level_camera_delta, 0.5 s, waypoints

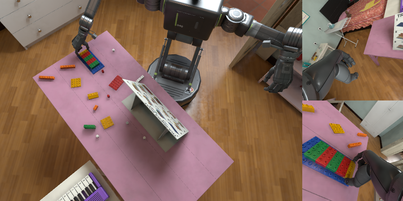R -437 1196 826, 2 100 -2, -75 0 -67, 38, tips 16 10 124, 16 81 125, 6 45 63, -10 43 56, -22 42 50. L 544 815 405, -1 100 0, 7 0 100, 26, tips 15 -26 124, 21 -67 126, 4 -67 125, -12 -68 122, -28 -70 109. Base. Camera 1223, 2 93 37, 100 -3 0

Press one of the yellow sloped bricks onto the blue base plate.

R501502502502500501485t503535493i503467492m500500500r500499500l501500500 L498499500500500500500t500500500i500500500m500500500r500499500l500500500 B500500500
